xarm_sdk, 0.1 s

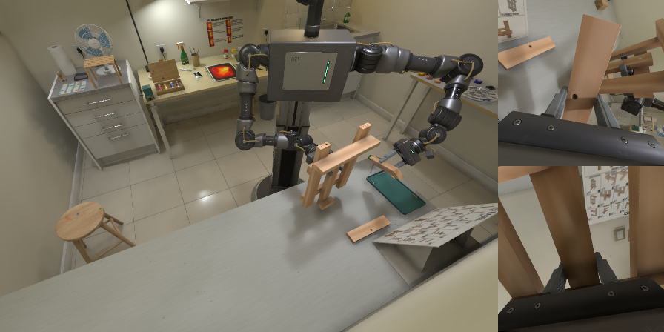R 480 117 275, 83 56 1, -56 83 0, 48. L 420 352 252, 32 -76 -56, -40 -65 65, 47. Base. Camera 1135 -186 975, -69 -6 -73, -7 100 -2
right.set_servo_cartesian([480.0, 117.3, 274.5, 10.5, 89.5, 44.9])
right.set_gripper_position(368)
left.set_servo_cartesian([420.4, 351.7, 252.5, 130.9, -30.5, -1.1])
left.set_gripper_position(367)
base.move(0.0, 0.0, 0.0)

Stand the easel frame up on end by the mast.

right.set_servo_cartesian([480.6, 115.6, 256.4, -10.9, 89.6, 23.5])
right.set_gripper_position(292)
left.set_servo_cartesian([416.8, 348.1, 209.2, 141.9, -22.0, 3.1])
left.set_gripper_position(290)
base.move(-0.1, 0.0, 0.0)
